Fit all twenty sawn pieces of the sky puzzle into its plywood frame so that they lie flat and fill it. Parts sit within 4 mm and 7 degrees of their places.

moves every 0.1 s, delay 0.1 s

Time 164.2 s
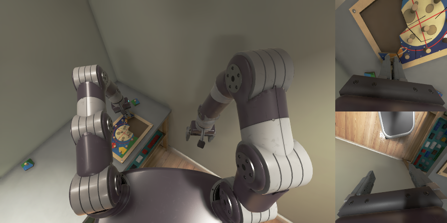C556 R536669326500600500400500506094e540546303 L438699379515599499406514468011e437585340

hold
L501500499500501500500
L501501500
L501502500
L501502499
hold
L500501498
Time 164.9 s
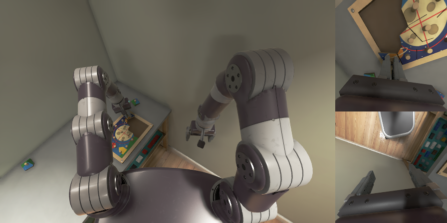C556 R536669326500600500400500506094e540546303 L438700379515599499406514469011e437586340

L500501498
L500501499
L500501499
L500502499500500502500
L500502499501500504500
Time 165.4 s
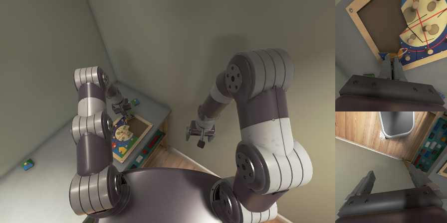C556 R536669326500600500400500506094e540546303 L438701379515599499406514469011e437587340

L501501499501500506500
L502501499500500506500
L501501499500500506500
L501500499501500506500
L501500499501500505500
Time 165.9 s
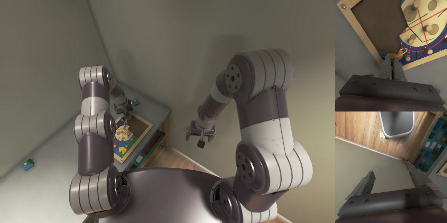C556 R536669326500600500400500506094e540546303 L438702379503600500405503469011e442586341

L501500499500500504500
L501501499
L500501499
L500502499
hold
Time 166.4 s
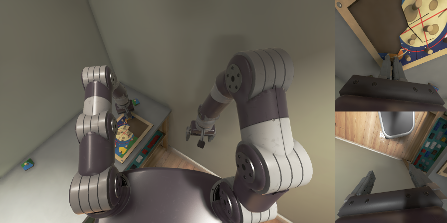C556 R536669326500600500400500506094e540546303 L438703379500600501405500469011e443587341

hold
hold
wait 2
L500499499500500500515
L500499499500500500510
hold
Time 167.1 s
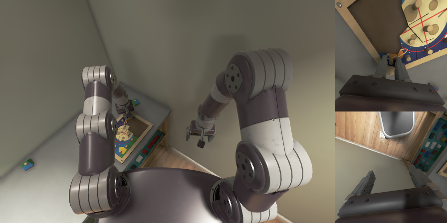C556 R536669326500600500400500506094e540546303 L438702379500600500405500469024e443587341

hold
L501497499
L501496499
L499490500
L495482500
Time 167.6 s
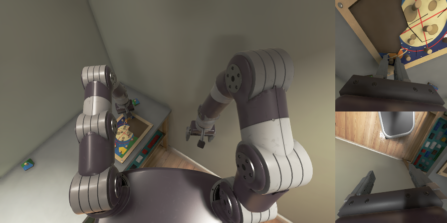C556 R536669326500600500400500506094e540546303 L438701379500600500405500469021e443585341

L487480502501500500504
L476485504
L462489508501500501508
L448492511
L440495512502500501512
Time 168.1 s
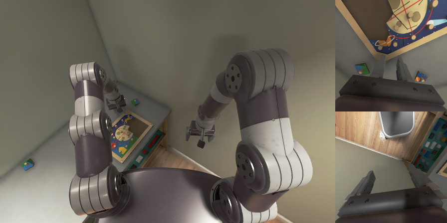C556 R536669326500600500400500506094e540546303 L425694382499600502405500469033e437582339

L438499512503500501500
L442501512502500501512
L447503512502500502500
L456505510
L468507507502500501500
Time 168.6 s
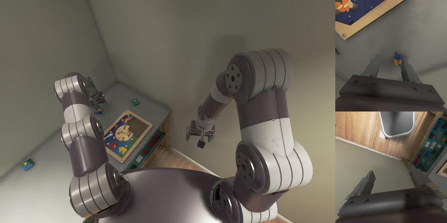C556 R536669326500600500400500506094e540546303 L392695389499600505405500469057e418597335

L480507504
L490506502
L496503500501499501504
hold
L501499499500500501497
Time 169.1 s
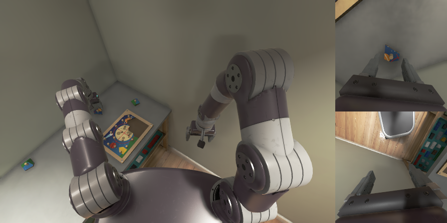C556 R536669326500600500400500506094e540546303 L386698390498600506405500468061e416605334

L501499499
hold
hold
hold
L501500499501500500491
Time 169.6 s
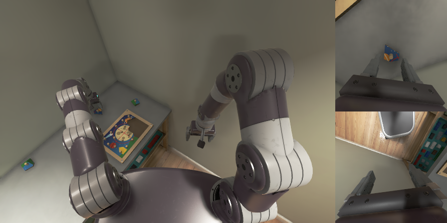C556 R536669326500600500400500506094e540546303 L386698390498600506405500469058e416605335

L501502499
L501504499500500500490
L502504499
L502504499500500500490
L501505499
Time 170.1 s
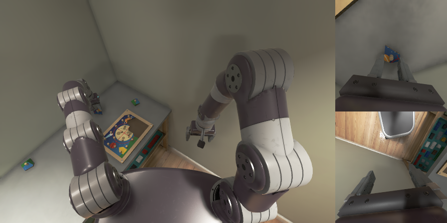C556 R536669326500600500400500506094e540546303 L386700391498600506405500469029e416606335

L501504499
L500504499
L501504499
L501503499
L501500499
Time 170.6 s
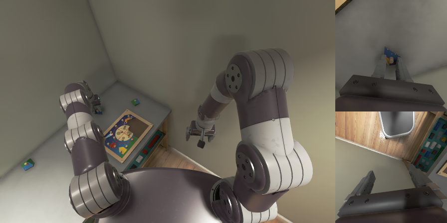C556 R536669326500600500400500506094e540546303 L386703391498600506405500469029e416610335

hold
L501498499500500500471
hold
hold
hold
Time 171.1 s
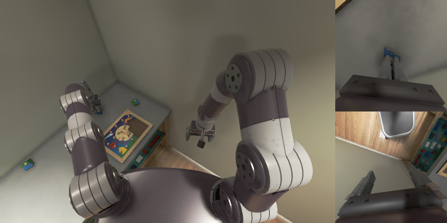C556 R536669326500600500400500506094e540546303 L386703391498600506405500469011e416610335

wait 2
L501495499
L502491498500498500500
L509482496500493500500
L517476493500487500500
L529476489500478500500
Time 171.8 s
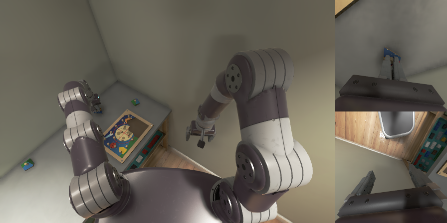C556 R536669326500600500400500506094e541546303 L388700390498600506407500464011e417604335

L540481485500469500500
L548487482500462500500
L552491480499458499500
L553495480499457499500
L554499480500457499500
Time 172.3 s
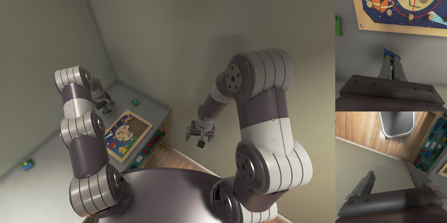C556 R536669326500600500400500506094e540546303 L411691382494600504449500414011e431580336

L553503480500458499500
L551505480500459499500
L545505482500463499500
L537505485500469499500
L527508489500478499500
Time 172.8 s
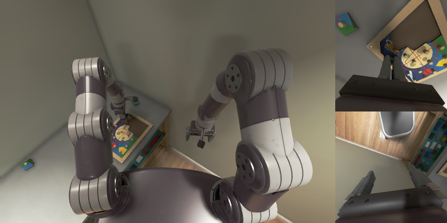C556 R536669326500600500400500506094e540546303 L436693372493600499520501402011e446576337

L518511493500486500500
L510510496500493500500
L504506498
L501502499500499499500
hold
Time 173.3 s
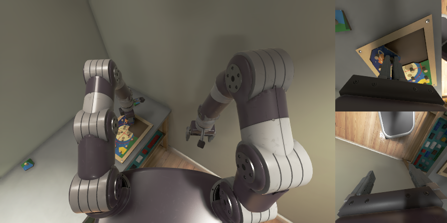C556 R536669326500600500400500506094e540546303 L443698370494600498538500407011e449579339

hold
hold
L500500499
L500501499
L500501499
hold
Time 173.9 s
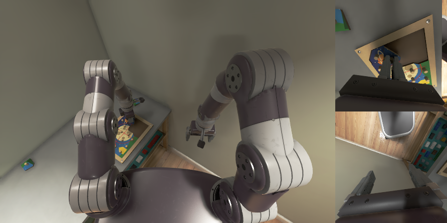C556 R536669326500600500400500506094e540546303 L443698370494600498538500408011e449579339

hold
hold
L500500500
L500502500
L500502499
L500502499
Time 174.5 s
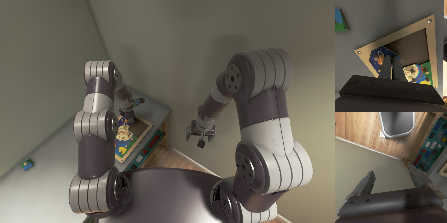C556 R536669326500600500400500506094e540546303 L443699370494600498538500408011e449580339

L500502499
L500502499
L500502499
L500502500
L499502500
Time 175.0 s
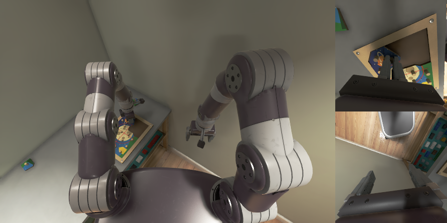C556 R536669326500600500400500506094e540546303 L443701370494600498538500408011e449582340

L498502501
L498502501
L499502501
L499502500
L499503500
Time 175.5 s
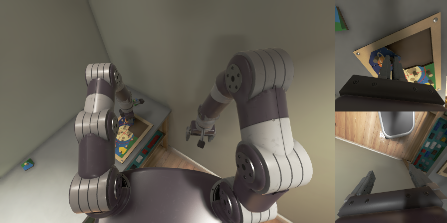C556 R536669326500600500400500506094e540546303 L442702371494600498538500408011e448583340

hold
hold
L499502500
hold
hold
L500502499
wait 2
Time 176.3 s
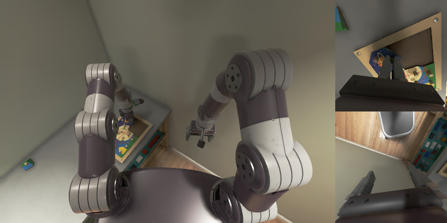C556 R536669327500600500400500506094e540546304 L442702371494600498538500408011e448583340

L500499499500500500515
L500499499500500500510
hold
L500499499
L500498499
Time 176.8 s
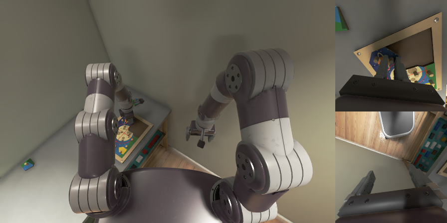C556 R536669326500600500400500506094e540546303 L442702371494600498538500408021e448583340

L500496499
L501491500500502501500
L501483503500506501500
L501481509501513500505
L501486515501522500500
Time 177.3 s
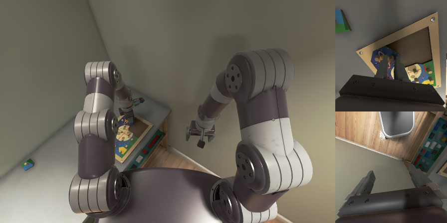C556 R536669326500600500400500506094e540546303 L442698371493600498534500406021e448580339

L501491522500530500512
L502494526500536500500
L502495529501540501512
L502497530502541501500
L502498530502541501512
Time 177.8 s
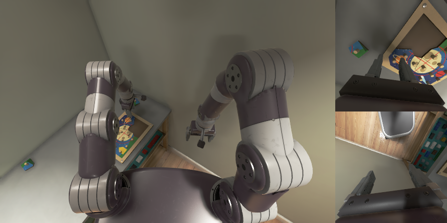C556 R536669326500600500400500506094e540546303 L443694384493600503477501403046e449581340

L502499529501541501500
L502500529501541501500
L502501529502541501500
L501502526502538502500
L502502524502535502500
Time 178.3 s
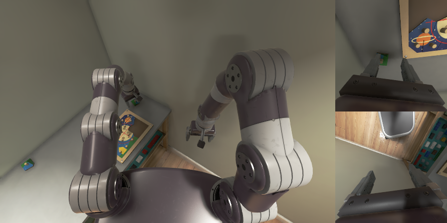C556 R536669326500600500400500506094e540546303 L444694400496600509416502446058e449591343

L502503519501528501500
L501505514501521501500
L500506509501514501500
L501505504501507500500
L501503501
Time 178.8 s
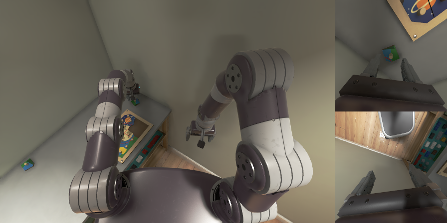C556 R536669326500600500400500506094e540546303 L444697410499599511400500492058e449604344

L500501499
hold
hold
L501500499500500500491
L501502499
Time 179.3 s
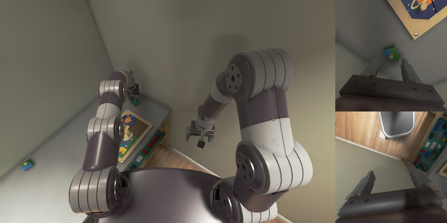C556 R536669326500600500400500506094e540546303 L444698411499599511400500493058e449606344

L501503499500500500485
L501504499
L501505498500500501490
L500505498
L500504499
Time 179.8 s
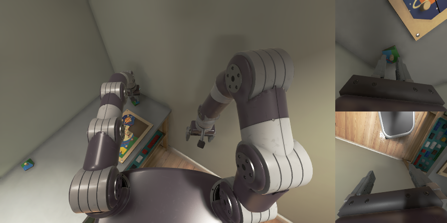C556 R536669326500600500400500506094e540546303 L445700410499599511400499493029e449609344

L500504499
L500505499
L500504499
hold
hold
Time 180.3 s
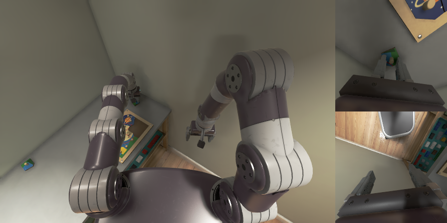C556 R536669326500600500400500506094e540546303 L445703411499599511400499493029e449611344

L500499499501500500471
hold
hold
hold
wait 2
L501496498
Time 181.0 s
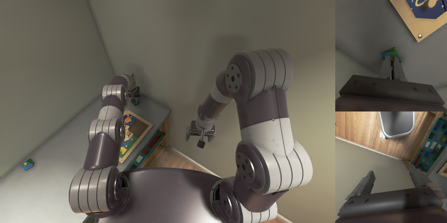C556 R536669326500600500400500506094e540546303 L444703411499599512400499493011e449611344

L501491497500499500500
L501483492500494500500
L502476486500488500500
L504476476499479500500
L506482467499471499500
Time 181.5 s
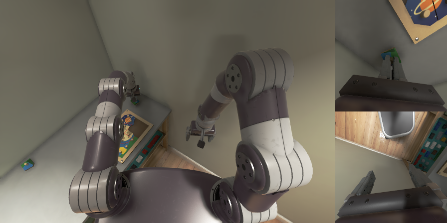C556 R536669326500600500400500506094e540546303 L445697408498599512401500484011e450600344

L508488459499464500500
L509492454499460500500
L509495453499459500500
L509497454499459499500
L509500453499458500500
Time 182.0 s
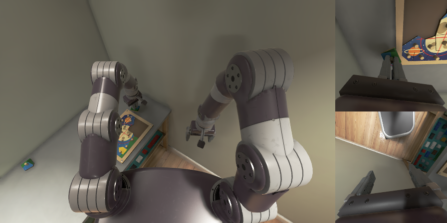C556 R536669326500600500400500506094e540546303 L449691387491599509431500427011e454580339

L508502453499458500500
L509503454499459500500
L509504456499460500500
Re500500499 L508505461499464500500e506495499
L506506467500470500500
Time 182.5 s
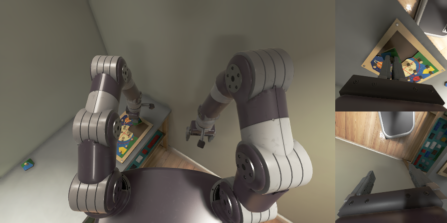C556 R536669326500600500400500506094e540546303 L454693361488599499508500400011e459571335

L505509476500479500500
L504510484500486500500
L502508490500492500500
L500505495
L500502498
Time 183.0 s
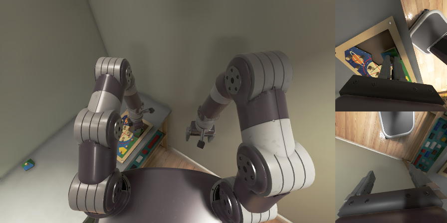C556 R536670326500600500400500506094e540547303 L455698352489599496537500407011e460574335

hold
hold
hold
L500501499
hold
L500501499
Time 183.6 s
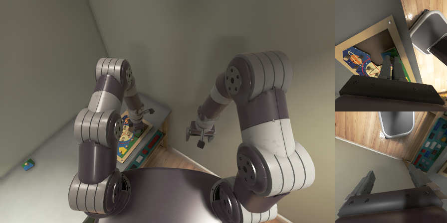C556 R536670326500600500400500506094e540547303 L455699352489599496537500407011e460575335

hold
hold
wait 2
L500501500500499500500
L499502500
L499502499
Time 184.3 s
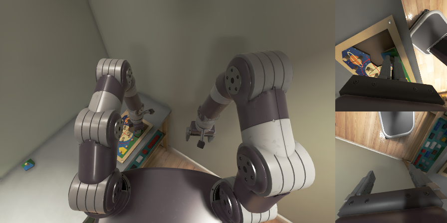C556 R536670326500600500400500506094e540547303 L455700352489599495538500407011e460576336

L500502499
L500502499
L500502498
L500502497
L500502497
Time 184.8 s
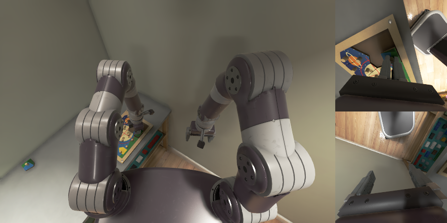C556 R536670326500600500400500506094e540547303 L455701352489599495537500407011e460577336

L500501497
L500502498
L500502498
L500502499
L500502499
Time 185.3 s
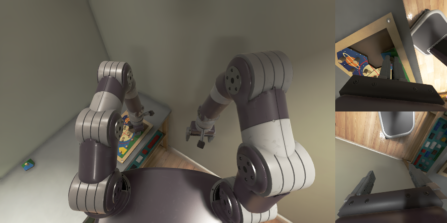C556 R536670326500600500400500506094e540547303 L455703351489599495538500407011e460579336

hold
hold
L500499499500500500514
L500499499500500500510
hold
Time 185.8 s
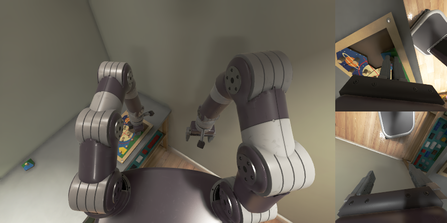C556 R536670326500600500400500506094e540547303 L455703351489599495538500407014e460579336

hold
L500498499500500499500
L501495499500500498500
L499490498500500496500
L495483497499500493500
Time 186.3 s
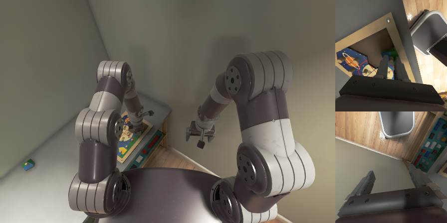C556 R536670326500600500400500506094e540547303 L455702351491599495537499407021e459576336

L485482493500501493504
L471488489501501495500
L456493485501501497515
L445496482502502498500
L438496480503502500512
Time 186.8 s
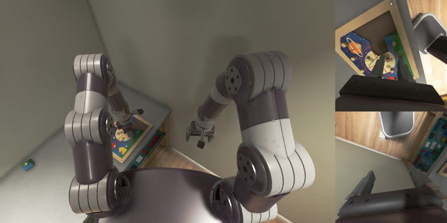C556 R536670326500600500400500506094e540547303 L440695346501600497536497407037e439570332

L435494479503502501500
L435494478502502502509
L435494478502502502500
L434494479502502502500
L433494480502502503500
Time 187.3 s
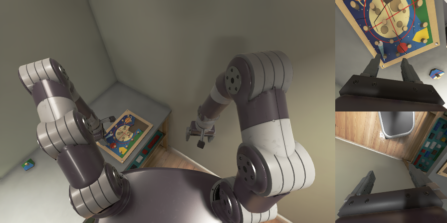C556 R536670326500600500400500506094e540547303 L405693335500600502532502405058e413568319

L434497479501502504500
L435499479
L434501478499501504500
L434501478499502504500
L433502477499502504500
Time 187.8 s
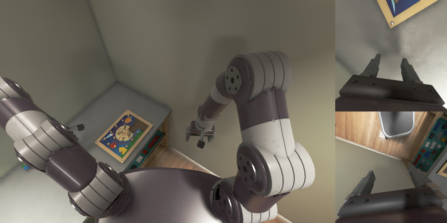C556 R536670327500600500400500506094e540547303 L374692326496600504530505405058e398571307

L433503478498502504500
L434504477497502504500
L434504477497502504500
L437504478497502503500
L443503480497502503500
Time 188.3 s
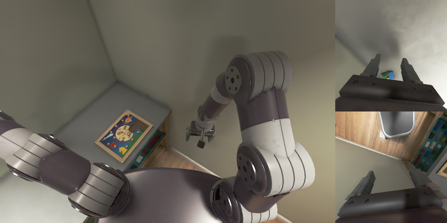C556 R536670327500600500400500506094e541547303 L338695314492600501526503403058e384584295

L453503484
L464505488498501502500
L478506492498501502500
L489506495
L495503498
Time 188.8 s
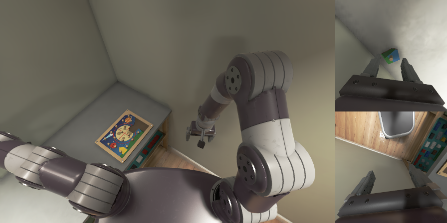C556 R536670327500600500400500506094e541547303 L316698307490599498523500403058e378605289

L499501499
hold
hold
hold
L501500499500500500491
L501502499
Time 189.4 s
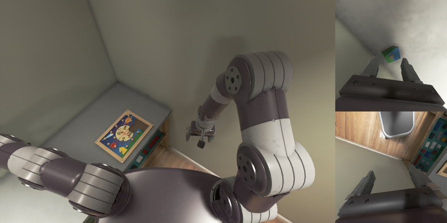C556 R536670327500600500400500506094e541547303 L314699306489599497523500403054e378608289

L501504499500500500490
L501505499
L501505500500500501491
L501504500
L501504499
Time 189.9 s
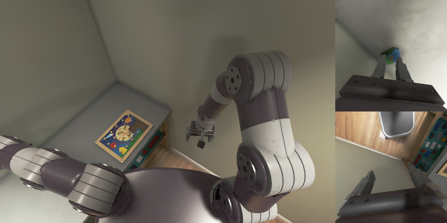C556 R536670327500600500400500506094e541547303 L314702306489599497523500403030e378611289

L501505499
L501504499
hold
hold
L502498499500500500471
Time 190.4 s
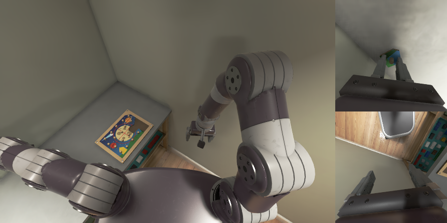C556 R536670327500600500400500506094e541547303 L314704306489599497523500403030e378613289

hold
L501499500
hold
hold
hold
